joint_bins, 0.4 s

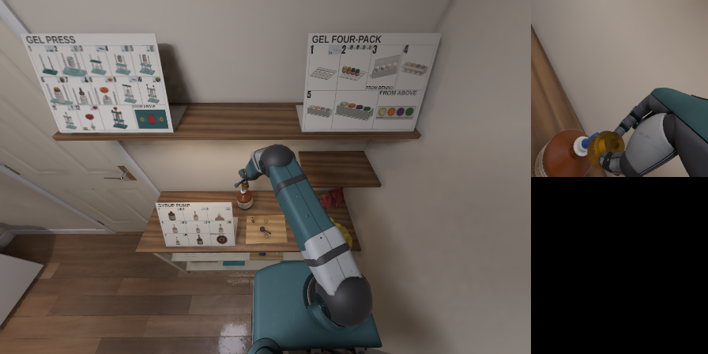R joints -24 65 83 -4 0, 655 280 1072, -1 0 -100, 92 40 -1, 14, tips 16 26 124, 15 67 125, 7 44 63. Torso joints 966. Base. Camera 16 171 1912, 63 -1 -78, -2 -100 0

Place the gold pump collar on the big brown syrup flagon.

125 138 109 135 128 1 128 128 128 128 128 128 128 128 128 128 128 128 128
